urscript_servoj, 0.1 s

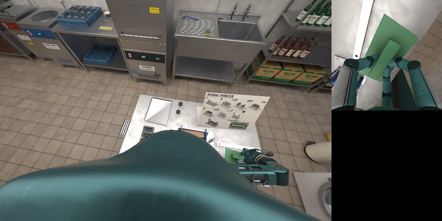R joints 79 25 78 38 -89 111, 232 -439 122, 0 0 -100, -99 10 0, 19, tips 0 -30 153, 10 6 147, -10 6 148. Torso joints 840. Base. Camera 95 10 866, 47 8 -88, 17 -99 0
servoj([1.3836, 0.4367, 1.3551, 0.6621, -1.5594, 1.9315])
rq_move(222)
set_thumb([0.000, -0.030, 0.153])
set_index([0.010, 0.006, 0.147])
set_middle([-0.010, 0.006, 0.148])
set_torso([0.840])
set_base([0.000, 0.000, 0.0000])

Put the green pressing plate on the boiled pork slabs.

servoj([1.3739, 0.4244, 1.4809, 0.6634, -1.6468, 2.0056])
rq_move(247)
set_thumb([0.000, 0.005, 0.133])
set_index([0.002, -0.011, 0.138])
set_middle([0.003, -0.014, 0.134])
set_base([0.000, 0.000, -0.0004])
